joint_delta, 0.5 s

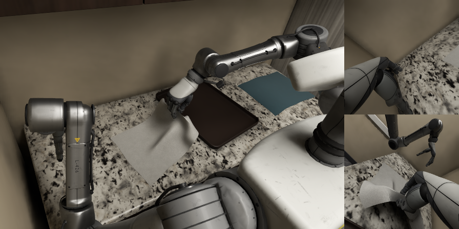R joints 83 57 -85 119 101 -39 -28, 552 -50 110, 9 3 -100, -15 99 2, 0, tips 17 43 133, 19 60 135, 7 48 68, -11 47 60. L joints 24 26 9 129 27 -115 15, 561 374 141, 0 0 -100, -100 0 0, 104, tips 9 10 133, 25 -112 135, 6 -113 135, -11 -113 131. Torso joints 791. Camera -47 414 766, 61 -45 -66, -51 -85 11

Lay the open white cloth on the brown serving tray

R493512506497519488476500t502517493i502483493m500500500r500500500
